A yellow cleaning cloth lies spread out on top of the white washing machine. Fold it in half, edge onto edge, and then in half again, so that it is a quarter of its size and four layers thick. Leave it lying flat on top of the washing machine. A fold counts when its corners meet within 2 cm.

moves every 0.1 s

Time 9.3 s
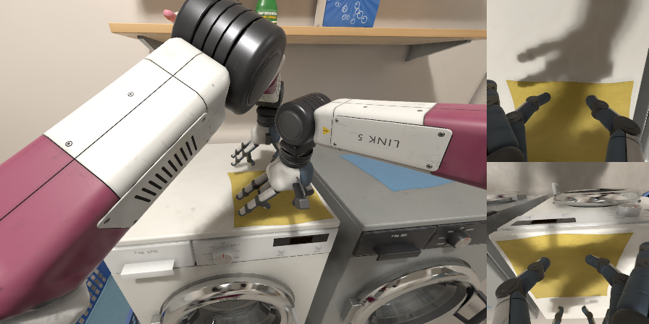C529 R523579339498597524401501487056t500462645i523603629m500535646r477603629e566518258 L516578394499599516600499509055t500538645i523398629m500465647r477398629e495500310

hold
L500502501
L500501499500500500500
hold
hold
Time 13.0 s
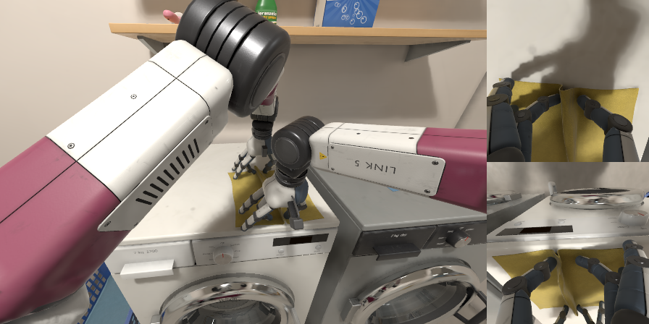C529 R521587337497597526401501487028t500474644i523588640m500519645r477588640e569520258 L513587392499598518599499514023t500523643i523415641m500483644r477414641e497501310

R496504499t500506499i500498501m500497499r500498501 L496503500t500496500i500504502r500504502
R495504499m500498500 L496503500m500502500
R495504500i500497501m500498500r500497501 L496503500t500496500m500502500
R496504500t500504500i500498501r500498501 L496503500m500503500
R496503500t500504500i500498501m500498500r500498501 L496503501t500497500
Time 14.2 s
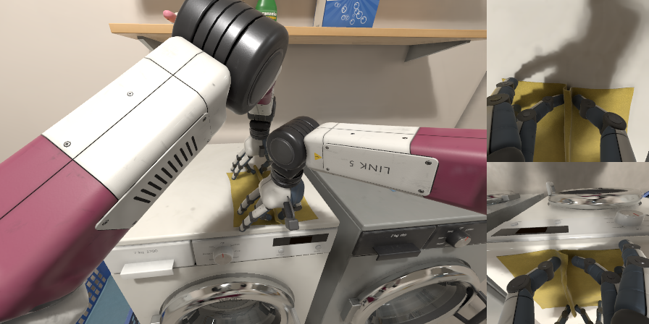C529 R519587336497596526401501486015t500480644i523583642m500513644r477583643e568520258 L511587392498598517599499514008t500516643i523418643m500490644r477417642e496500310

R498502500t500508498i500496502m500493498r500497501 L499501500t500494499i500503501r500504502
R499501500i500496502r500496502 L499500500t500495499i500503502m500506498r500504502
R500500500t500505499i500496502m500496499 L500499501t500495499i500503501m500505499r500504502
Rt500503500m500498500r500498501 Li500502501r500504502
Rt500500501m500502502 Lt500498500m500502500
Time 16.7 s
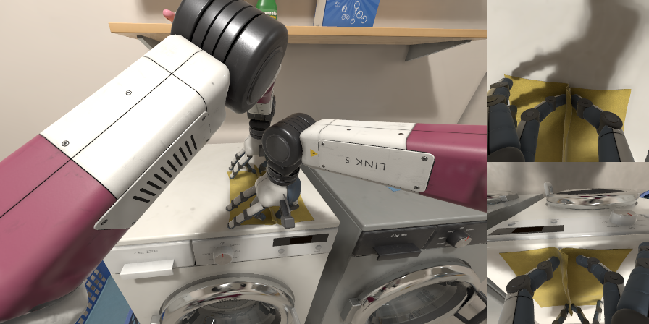C529 R517585336496597526401500486025t500478645i523602629m500520646r477602629e567519258 L511586391498598517599499514001t500512643i523412640m500493645r477412640e496500309

R500504500
R500505500
R500504500
R500504500t500502500m500498500
R501504500t500505499i500497503m500493498r500499501
Ri500494505m500492498r500496503
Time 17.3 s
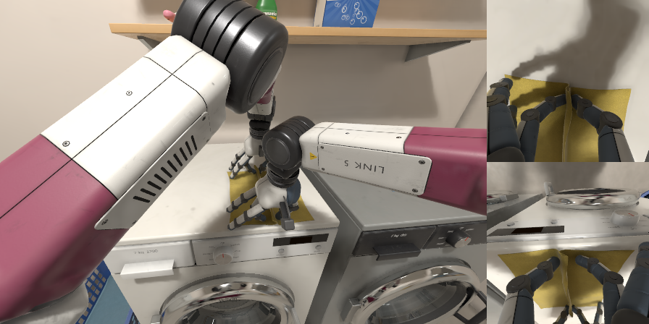C529 R517587336497597526401500486022t500479645i523602630m500518646r477602629e567520259 L511586392498598517599499514001t500512643i523412640m500493645r477412640e496500309

R502504500t500505499m500493498r500495504
Rt500505499i500494505m500495499r500494505
R501503500i500494505r500495504
R501503500i500493505r500495504
R501503500t500504500i500497502m500498500r500494504
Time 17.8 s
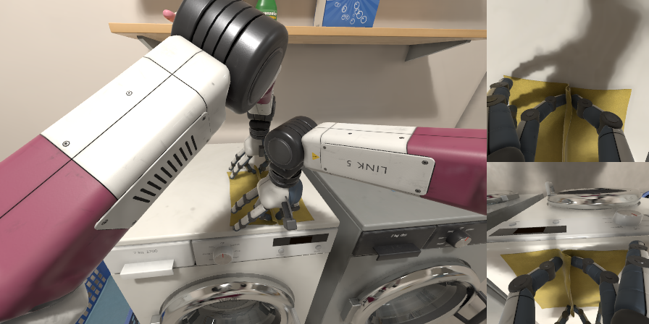C529 R518587336497597526401500486010t500483644i523593637m500511644r477595635e567520258 L511586392498598517599499514001t500512643i523412640m500493645r477412640e496500309

R501503500t500503500m500499500r500495504
R501503500t500503500i500498501m500498500r500495503
R501503500t500504500i500496502r500495503
Ri500496503m500498500r500494504
Rt500503500i500495503m500498500
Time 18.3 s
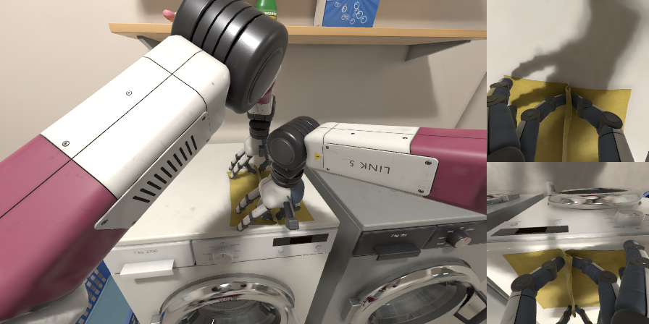C529 R519587336497597526401500487005t500486643i523588640m500509644r477587640e568520258 L511586392498598517599499514001t500512643i523412640m500493645r477412640e496500309

Rt500503500r500496503
Ri500499500m500498499r500496502
Rt500506499i500499500m500494498
R499502499499499502500t500506498i500497501m500493497r500497502
R499501499499499503500t500506498i500495503r500497502
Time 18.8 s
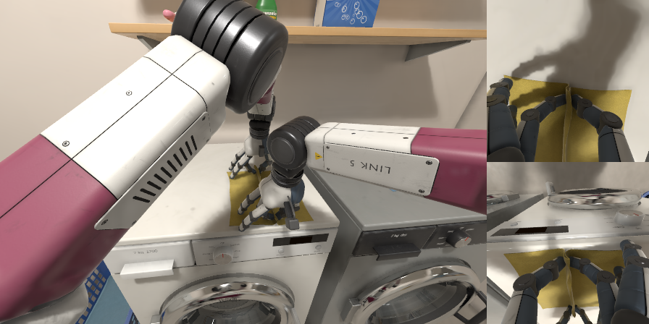C529 R519587336496597526401499486000t500489643i523584642m500506644r477582643e568520258 L511586391498598517599499514001t500512643i523412640m500493645r477412640e496500309

R499500500500499503500t500506498i500494503r500496502
R499500500500499502500r500498501
hold
Rm500493497r500499500
Ri500499500r500499500
hold
Rt500503499m500497499r500499500
Rt500501500i500503499m500500501r500502499
R500500500i500506497r500506497 L499500500
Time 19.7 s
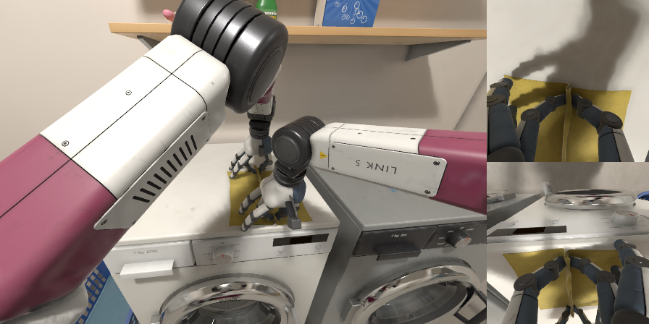C529 R518586336493596525401497485000t500489644i523578645m500507644r477578645e569521258 L511586391498598517599499514001t500512643i523412640m500493645r477412640e496500309

Ri500507497m500499500r500508496 L499499500
R499500500t500502500i500506497r500507497
Ri500505497m500498499r500505497
R500500500
hold
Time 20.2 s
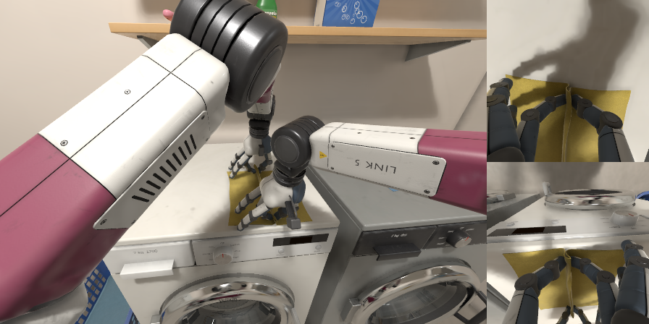C529 R518586336493596525401497485000t500489644i523586641m500507645r477587641e569521258 L510586391498598517599499514001t500512643i523412640m500493645r477412640e496499309

R502500500t500502499m500497499
R505500501500501499500i500501500r500501500
R508500501500501498500
R511500501500501498500
R511500501500500498500
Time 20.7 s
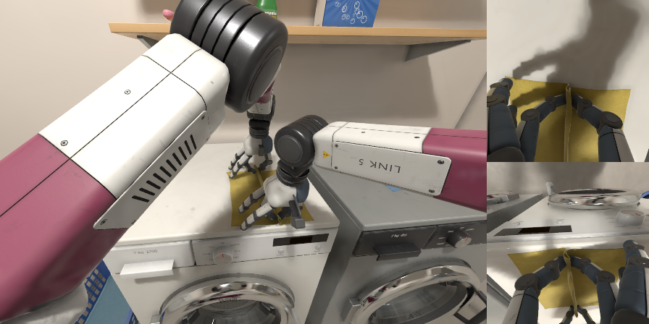C529 R521586336495597525401499486000t500489644i523588640m500507645r477588640e570521257 L510586391498598517599499514001t500512643i523412640m500493645r477412640e496499309

R509500501
R505500501500500499500i500501499m500498500r500501499
R501499501t500499500i500507495m500502500r500507495
R498498500t500494501i500512491m500507501r500512491
R496498499t500492501i500512491m500509501r500512491
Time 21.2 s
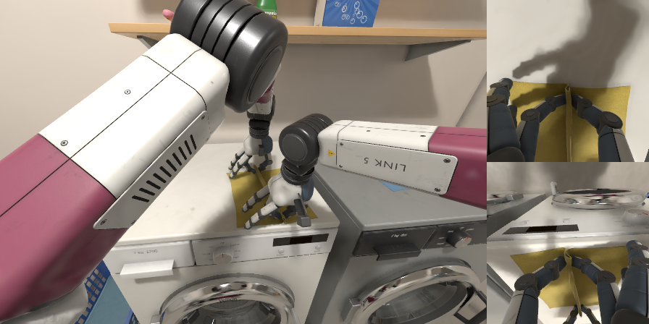C529 R524586337496597525401500486003t500488644i523594636m500509645r477593636e571520257 L510586391498598517599499514001t500512643i523412640m500493645r477412640e496499309

R496499499t500491501i500509493m500510502r500509493
R496499500m500507501
R496500500t500494500m500506500
R497500500
R497500499t500496500m500504500
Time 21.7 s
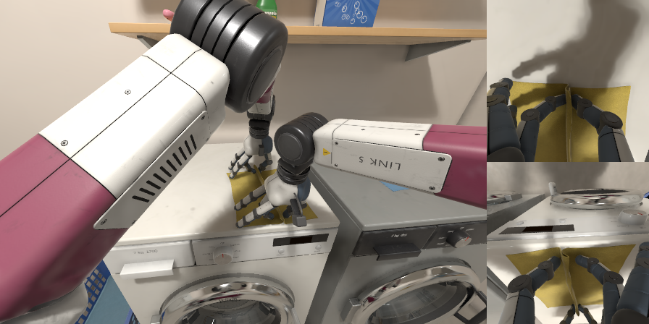C529 R522585337497597525401500486024t500479645i523603629m500520646r477602629e569520257 L510586391498598517599499514001t500512643i523412640m500493645r477412640e496499309

R497500499t500497500
hold
R499500500
hold
hold
R499503500t500498500m500502500
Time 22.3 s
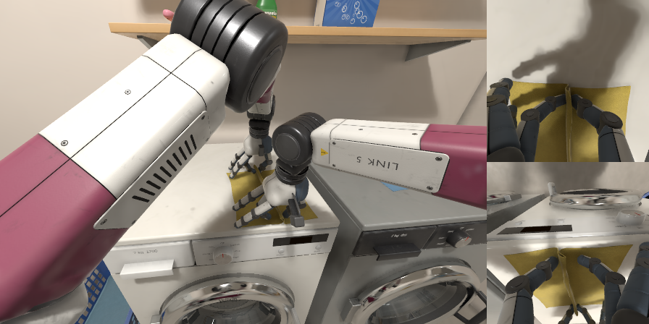C529 R521585336496597525401500486029t500476645i523603629m500523647r477602629e569520257 L510586391498598517599499514001t500512643i523412640m500493645r477412640e496499309

R499505500500501499500
R499506500
R499504500
R500504500
R500504500t500499500
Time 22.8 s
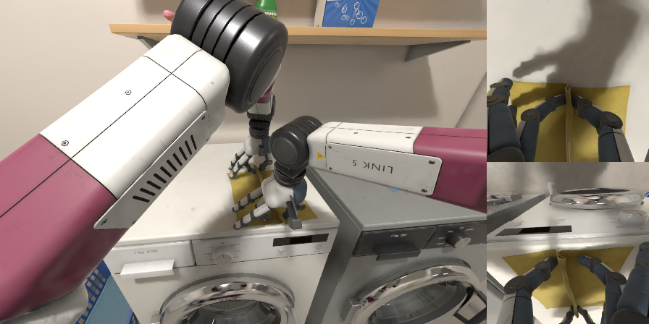C529 R520587337498597526401501487031t500474645i523603629m500523646r477602629e568520258 L511586392498598517599499514001t500512643i523412640m500493645r477412640e496500309

hold
Rm500502501
Rt500501500m500501500
R499504500t500504499i500498501m500495499r500499501
R498504500500500499500t500507498i500495504m500490497r500495505
Rt500509498i500494505m500487497r500494505
R497503499i500494505r500494505
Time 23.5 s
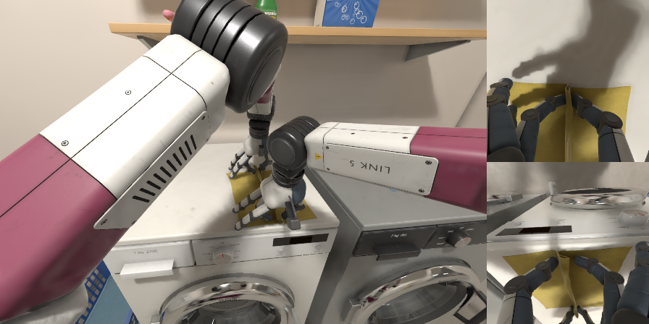C529 R520587337499597526401502487021t500477644i523599632m500516644r477599633e568520258 L510586391498598517599499514001t500512643i523412640m500493645r477412640e496499309

R496503499t500508499i500494505m500494499r500492506
R496502499500500500500t500504500i500493505m500499501r500495504
R497502500t500507499i500493504m500496499
R498502500t500506499i500493504m500495499
R498502500t500506499i500493504r500499500
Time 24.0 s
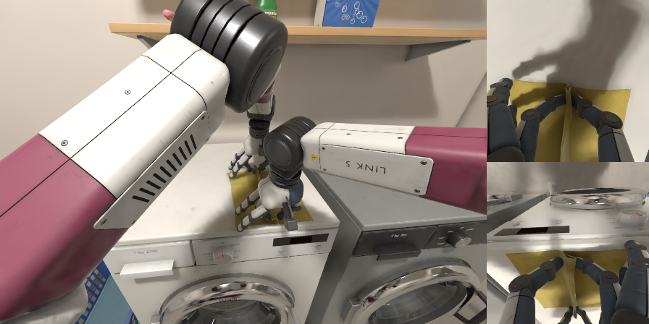C529 R519587336499597526401503487006t500485643i523589639m500508643r477590640e567520258 L510586391498598517599499514001t500512643i523412640m500493645r477412640e496499309

Ri500493504m500498500
Rt500501501i500493504m500501502r500499501
Rm500503502r500497501
R501502500500500499500t500499502i500499501m500503502r500499500
Ri500502499r500502498
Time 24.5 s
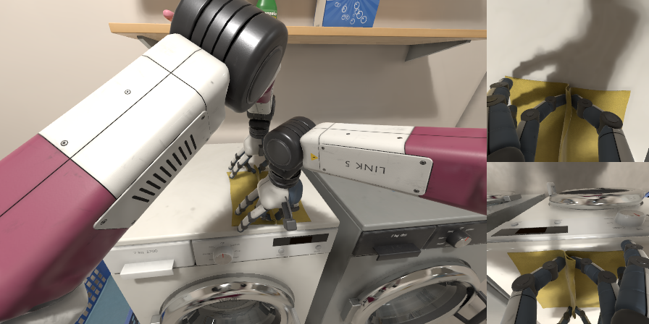C529 R518587336499597526401502487003t500488643i523586641m500509644r477586641e567520258 L510586391498598517599499514001t500512643i523412640m500493645r477412640e496499309

Ri500504497m500502501
Ri500506496r500505497
R500502500500500500500t500500501i500507496m500499500r500506496
R501500500500499502500t500503499i500503498m500494498r500502499
R502499500499499503500t500505498i500495503m500491496r500495503
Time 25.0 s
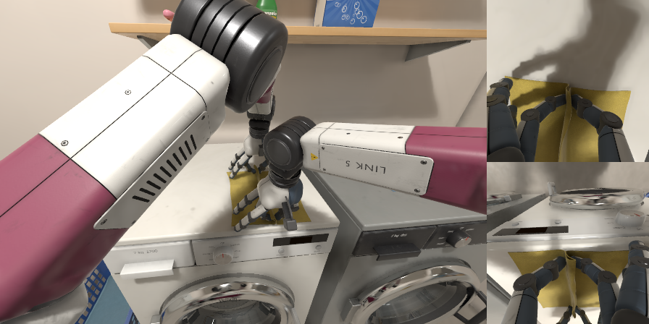C529 R519587336498597526401502487002t500489644i523594636m500508645r477593637e567520258 L511586391498598517599499514001t500512643i523412640m500493645r477412640e496499309

R505499501t500506498i500495504m500491497
R508499501t500503499i500493504m500496499r500493504
R510499501t500501500i500495503m500499500r500494503
R511500502i500503498r500498501
R511500502r500501500
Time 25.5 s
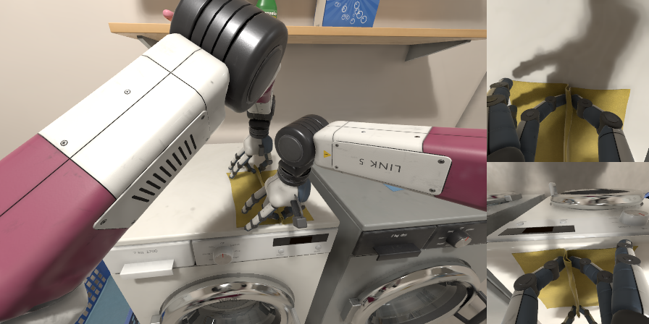C529 R523586337496597525401500486001t500489644i523584643m500507645r477584642e570520257 L510586391498598517599499514001t500512643i523412640m500493645r477412640e496499309

R508500501i500511492r500503499
R503499500t500500501i500507495m500501500r500506496
R499499500t500495501i500508494m500506501r500512492
R497498500501500499500t500493501m500509502r500513491
R496498500i500504497r500512491
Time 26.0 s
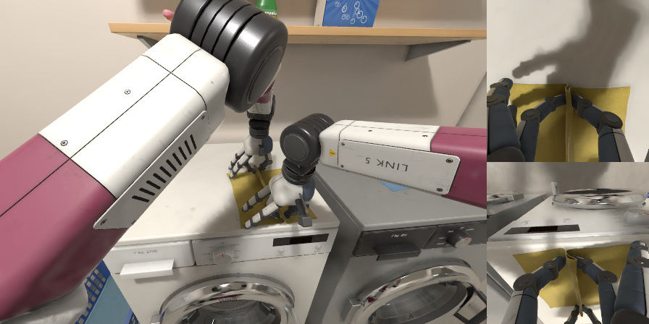C529 R524585337497597526401501486008t500486645i523597634m500512646r477597634e571520257 L510586391498598517599499514001t500512643i523412640m500493645r477412640e496499309

R496499499500501499500t500493500i500504496m500507501
R496500499t500495500i500504496m500505500r500503497
R496501499500500499500t500494500m500506500
R496500500500500498500i500507494
R496500500t500494500m500505500r500503497
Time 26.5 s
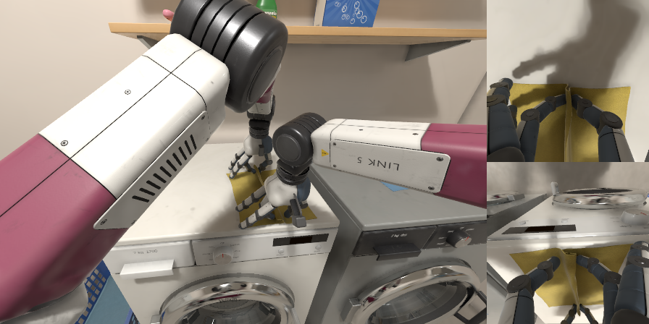C529 R522585337499597526401503487025t500478645i523598633m500521647r477600632e569519257 L510586391498598517599499514001t500512643i523412640m500493645r477412640e496499309

R497500500t500496500i500504496
hold
Ri500500499
Ri500504497m500501500
Ri500504496
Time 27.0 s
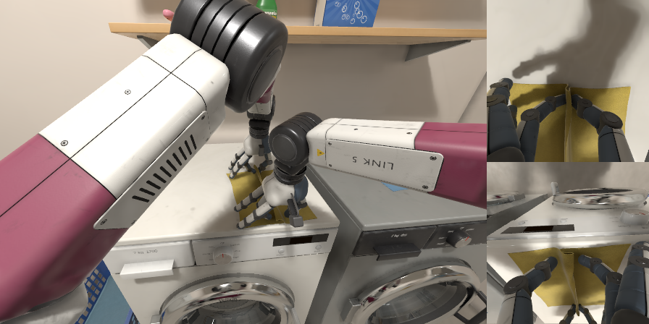C529 R521585337500597526401503487032t500474645i523599632m500524647r477601631e568519258 L510586391498598517599499514001t500512643i523412640m500493645r477412640e496499309

R500501500
R499503500500500501500i500501499
R499504500500500502500
R500504500500499503500
R501504500t500497500m500503500
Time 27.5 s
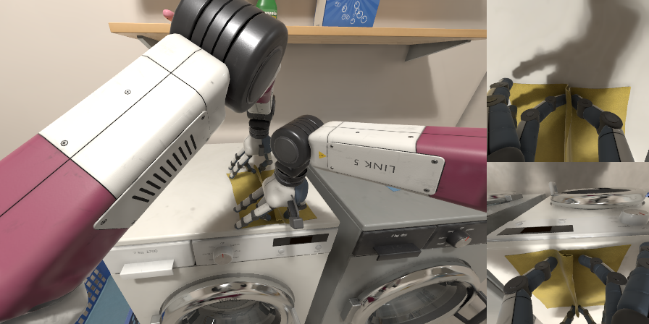C529 R521586337497597526401501486033t500474645i523603629m500524646r477601631e569520258 L510586391498598517599499514001t500512643i523412640m500493645r477412640e496499309

R502503500
R503503500t500494500m500506500
R504503500t500493501m500507501
R504503500t500491501m500508501
R503503500t500490501m500508501
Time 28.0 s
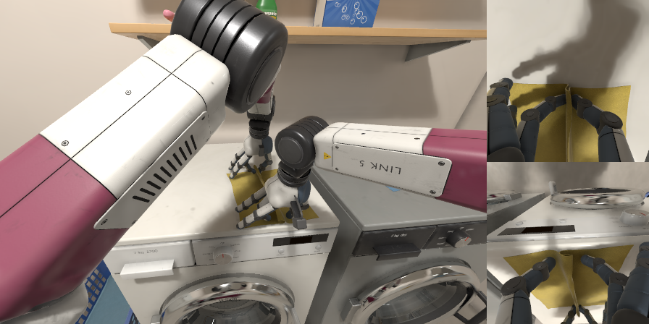C529 R522586337496596526401500486040t500471644i523603629m500529646r477601631e570521257 L511586391498598517599499514001t500512643i523412640m500493645r477412640e496500309

R503503500t500489500m500509500
R504503501t500488500m500510500
R504503501t500488500m500511500
R504503500t500489500m500510500
R503502500t500489500m500511501
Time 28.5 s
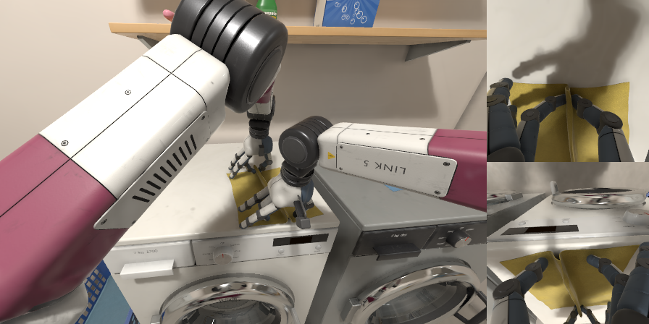C529 R524587337496596526401500486063t500458645i523603629m500539646r477601631e571521257 L510586391498598517599499514001t500512643i523412640m500493645r477412640e496499309

R503502500m500510501
R503502500t500493500m500511501
R503503500t500501500
R502503500t500501500m500504500
R502503501t500502500m500500501
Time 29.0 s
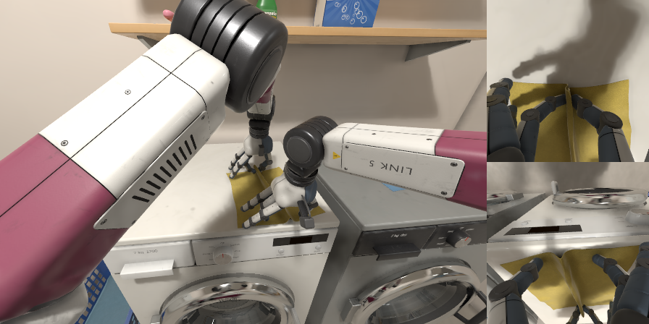C529 R525587337496596526401499486078t500451645i523603629m500547646r477601631e572521257 L510586391498598517599499514001t500512643i523412640m500493645r477412640e496499309

R503502501m500499500
R504502500m500499500
R504503500t500499500m500499500
Rm500499500
hold
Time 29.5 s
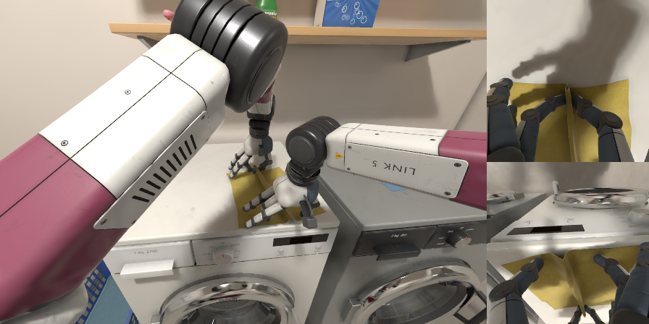C529 R527587337496596526401500486080t500451645i523603629m500549646r477601631e573521256 L511586391498598517599499514001t500512643i523412640m500493645r477412640e496499309

Rt500498501m500499501
R501502500
Rm500498501
R500501500500501495500
R499499500501502491500t500499500m500499500r500501499
R498500501501500493500t500504500i500498502m500493500
R497502502500497497500i500494505r500498502
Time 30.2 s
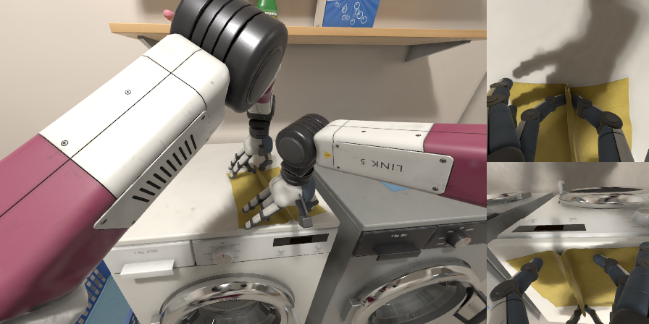C529 R526586337503596527401507486078t500452645i523602630m500547646r477600631e570519257 L511586392498598517599499514001t500512643i523412640m500493645r477412640e496499309

R498502502500496499500t500505500i500494505m500493501r500496503
R498502502500496499500i500494505m500494501r500496503
R498502501500496499500t500503500i500494505m500494501r500496503
R498503501500497500500t500503500i500494504m500494500r500495504
R500505501499497504500t500504500i500497502m500494500r500494504
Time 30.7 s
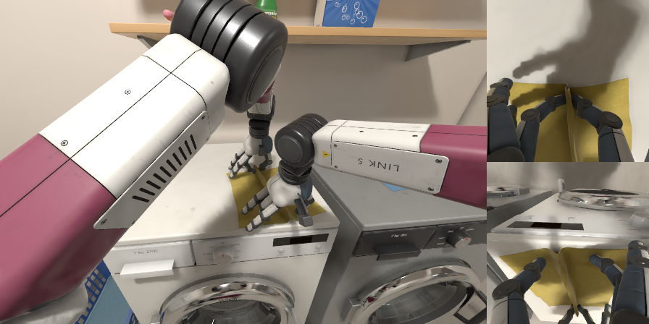C529 R524586338500596527402506479068t500456645i523592638m500541646r477594636e569520257 L511586391498598517599499514001t500512643i523412640m500493645r477412640e496499309

R501505501498497506500t500504500m500494500r500496503
R501505500499498504500t500505499i500497502m500494500r500499501
R498504499i500497502m500494500r500499501
R497503499500500500500t500505499m500493500r500500499
R497503499t500505500i500498501m500493500r500502498
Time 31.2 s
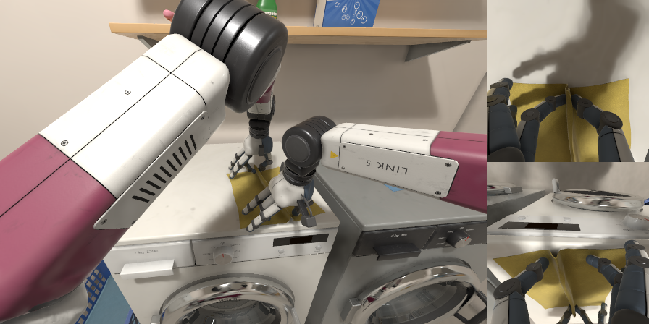C529 R524587338494596526403500477058t500461644i523590639m500536646r477590639e572522257 L511586391498598517599499514001t500512643i523412640m500493645r477412640e496499309

R497503499t500506500i500498501m500494500r500501499
R497503499i500498501m500494500r500496502
R497503500t500506500i500498501m500495500
R497503500t500506500m500495500
R496503499499500500500t500506500m500495500
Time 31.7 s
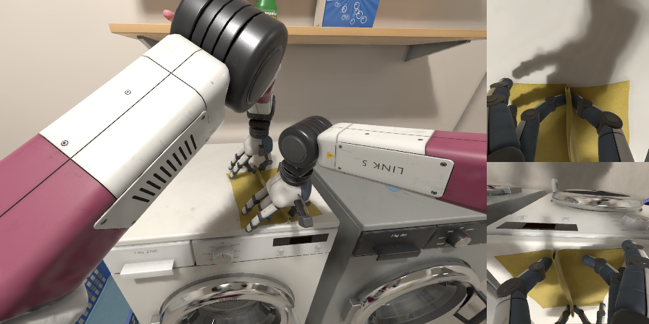C529 R522587338495596526403501477047t500465645i523587641m500530646r477587640e571522258 L510586391498598517599499514001t500512643i523412640m500493645r477412640e496499309

R496503499t500506500m500496500r500499501
R496503499t500506499m500496499
R496503499t500507499m500496499
hold
Rm500497500
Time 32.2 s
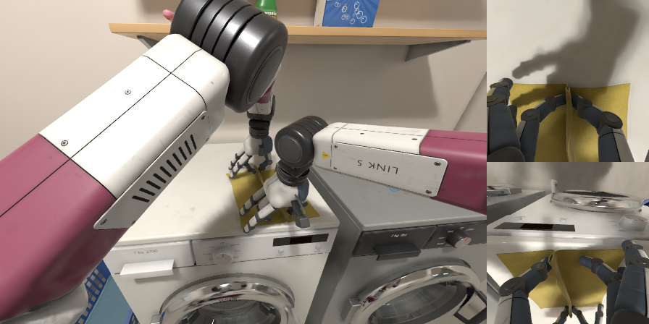C529 R521587337495597525403501477036t500470644i523587641m500523645r477587641e570522258 L510586391498598517599499514001t500512643i523412640m500493645r477412640e496499309

Rt500505499
Rt500505500m500498500
Rt500505500m500498500
R499503500500499499500t500505500
R499504501500497498500t500505500m500498500
R498504501m500498500
R498504500500499499500t500504499m500498500
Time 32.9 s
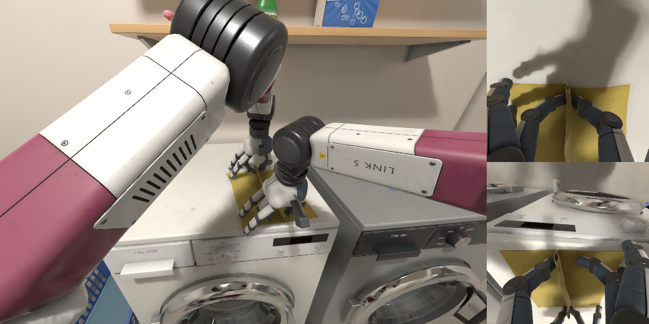C529 R521587337497597526403503475029t500474644i523587641m500521645r477587641e569521258 L511586392498598517599499514001t500512643i523412640m500493645r477412640e496499309

R497504500500499500500
R497505500500499500500t500504500
R497504500500499500500m500499501
R496504500500498500500
R496505500t500504500 L500501501
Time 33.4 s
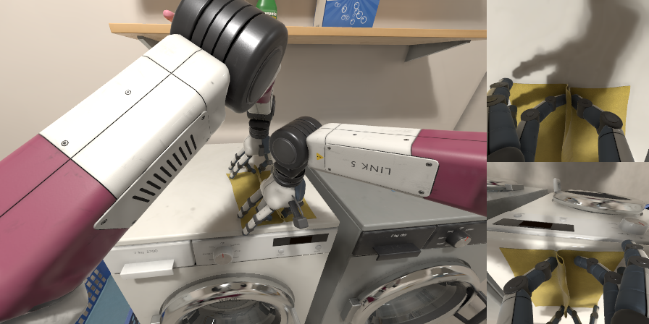C529 R520587337497596526404504473024t500475644i523587641m500517644r477587641e568521258 L511586392498598517599499514001t500512643i523412640m500493645r477412640e496500309

R496505499m500500501
Rt500505499
R497505500499499501500m500500501
Rt500506499
hold
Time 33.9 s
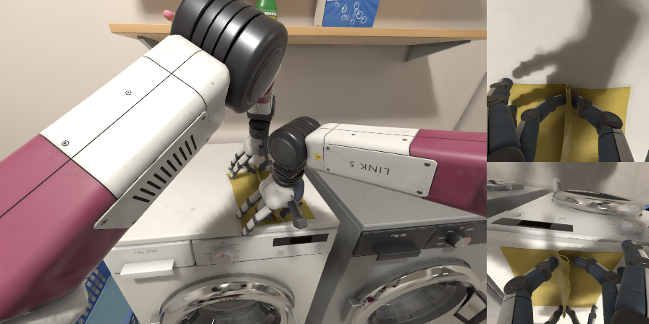C529 R519587337497596526404504472021t500476644i523587641m500515644r477587641e568521258 L510586392498598517599499514001t500512643i523412640m500493645r477412640e496500309

hold
R498505500m500500501
R497505500t500506499i500498501m500498499r500498501
R496505499t500507499i500496502m500497499r500496502
R495505499i500494503r500495503
R494505499t500507499i500494503m500498500r500495503
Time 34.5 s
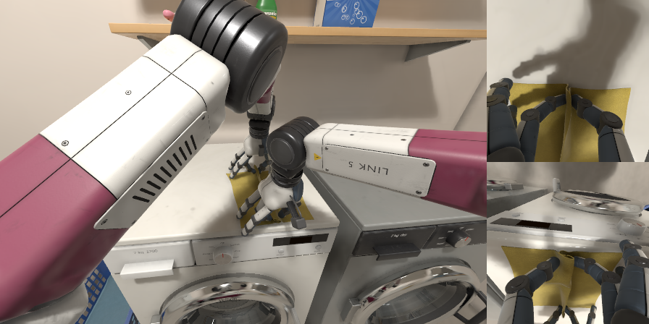C529 R519587337497596526404505472016t500479644i523583642m500513644r477583642e568521259 L510586392498598517599499514001t500512643i523412640m500493645r477412640e496500309

R494505499m500498500r500495502
R495505499t500506499i500497502r500497501
R495505498t500506499i500498501m500498500r500498501
R495505498r500499500
R496505499t500506499m500498500
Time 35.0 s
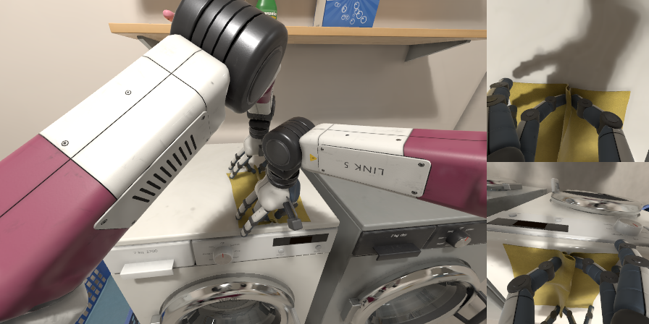C529 R517587336497596526404505472011t500481644i523578645m500510644r477579645e567521259 L511586392498598517599499514001t500512643i523412640m500493645r477412640e496500309

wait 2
Rt500505499m500498499
hold
R498504500t500507499m500496499
R499503500499499502500
R499502500499499504500t500506499m500497499
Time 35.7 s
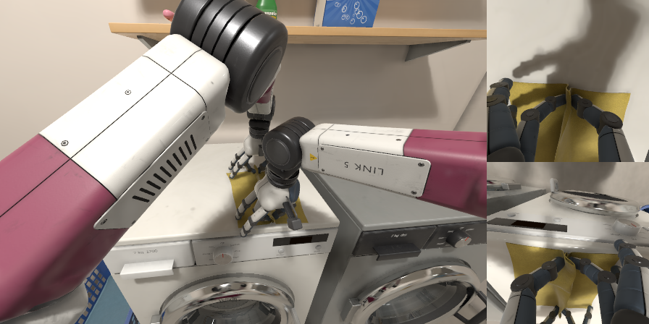C529 R517587336496597526404503471001t500487643i523578645m500506643r477578645e567521259 L510586392498598517599499514001t500512643i523412640m500493645r477412640e496499309

R500501500499499504500t500505499m500497499
R500500500499499504500t500505499m500496499
R500499500
R501499500499500502500t500505499
R501499500t500504499i500499500m500497499
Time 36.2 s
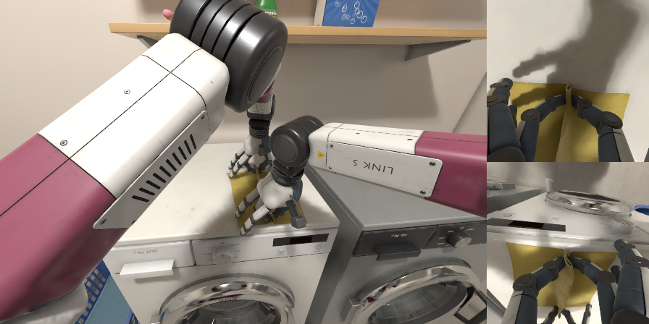C529 R517586336490597524405498470000t500488643i523578645m500506643r477578645e569522258 L510586391498598517599499514001t500512643i523412640m500493645r477412640e496499309

Rt500502500i500501499m500500501r500501500
Rt500501500i500505498m500501501r500505498
Ri500508497r500507497
Rt500501500i500507497m500499500r500507497
Ri500505497r500505497
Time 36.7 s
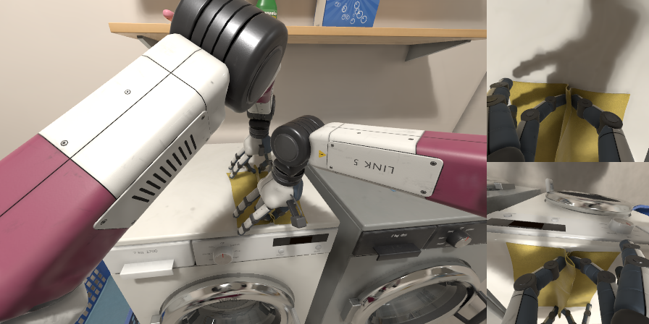C529 R517586336490597524405498470001t500489644i523585642m500508645r477585642e569522258 L511586391498598517599499514001t500512643i523412640m500493645r477412640e496499309

R501500500500500499500t500500501i500507496m500501500r500507496
Rt500497501i500512492m500505502r500512492
R500500500500500499500t500495501i500513491m500507502r500513491
R499501500t500494501m500508502r500512491
R498501500500501499500i500507494
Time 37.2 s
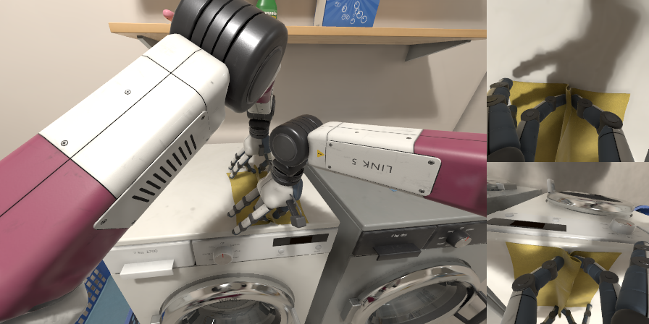C529 R517586336492597524404499471012t500484645i523599632m500514647r477600631e569522258 L510586392498598517599499514001t500512643i523412640m500493645r477412640e496499309

R497501500501501499500t500497500m500503500
hold
R500502500
R500504500500500499500
R500505500
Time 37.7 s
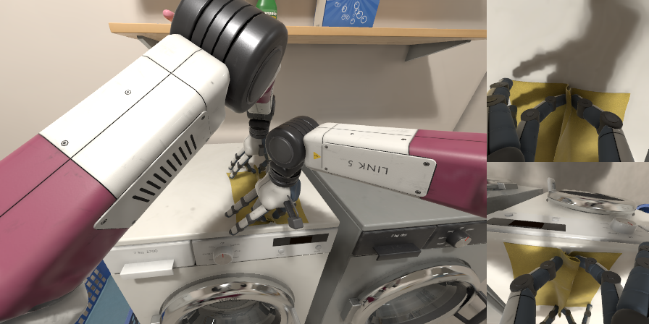C529 R516586336494596526404501471016t500483645i523602629m500516646r477602629e568522259 L511586392498598517599499514001t500512643i523412640m500493645r477412640e496500309

hold
hold
R499505500
R498505499t500503499i500499501m500494498r500499500
R497505499t500507498i500495504m500489496r500496503
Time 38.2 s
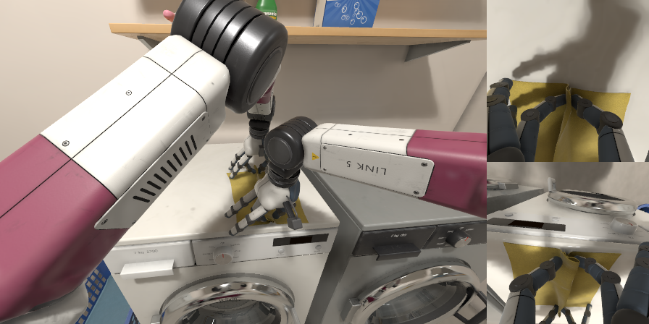C529 R516587336494596526404502471013t500482644i523602630m500514645r477601630e568522259 L511586392498598517599500514001t500512643i523412640m500493645r477412640e496500309

R496505499t500511496i500494505m500485494r500494505
R495505499i500494505m500489496r500494505
R495504499t500508498i500494505m500493498r500494505
R495504498i500494505r500494505
Rt500507498i500493505r500493505
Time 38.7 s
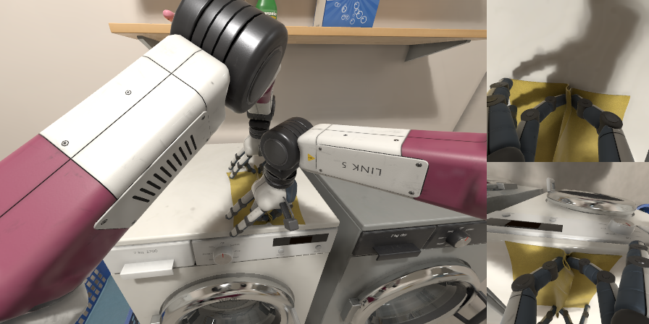C529 R514587336494596526404502471000t500487643i523593637m500505643r477594637e567521259 L510586392498598517599499514001t500512643i523412640m500493645r477412640e496500309

R496505499t500508498m500494498r500493504
R497505499r500495503
Ri500497502r500495503
Rt500509497i500496502m500493497r500493504
R498503500499499502500r500494503
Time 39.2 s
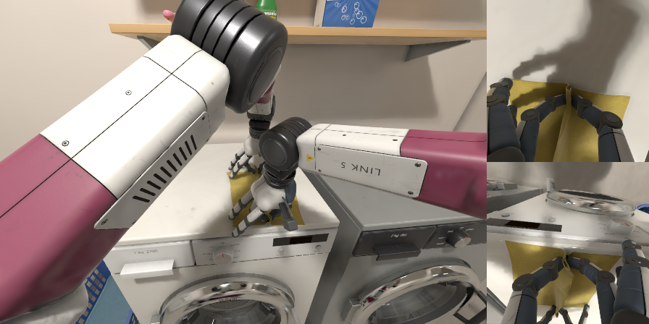C529 R514587336494596526404502471000t500487643i523586641m500505643r477584643e567521259 L511586392498598517599500514001t500512643i523412640m500493645r477412640e496500309

R499502500
R500500500499499503500i500497502r500497501
R501499500499500503500i500496502r500497501
R501499500499500502500m500492497r500497501
Rt500507498i500498501m500494498
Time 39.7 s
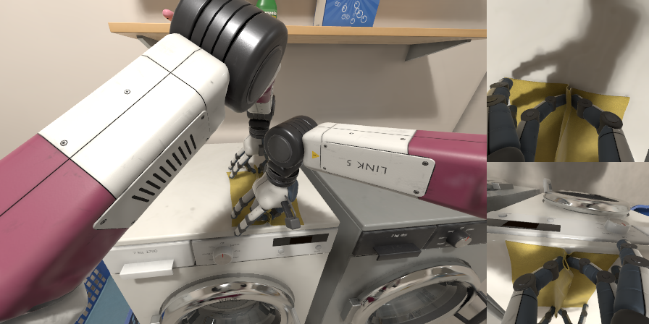C529 R514586335491597524405498470000t500488644i523581644m500505643r477578645e568522259 L510586391498598517599499514001t500512643i523412640m500493645r477412640e496499309

Rt500504499i500498501m500498500
Rt500503499i500499500m500500501r500502499
Ri500501499m500499500r500504498
Rt500503499r500505498
Ri500503498r500504498
R502500500i500503498r500503499 L500501499
R505500499502501500500r500503499
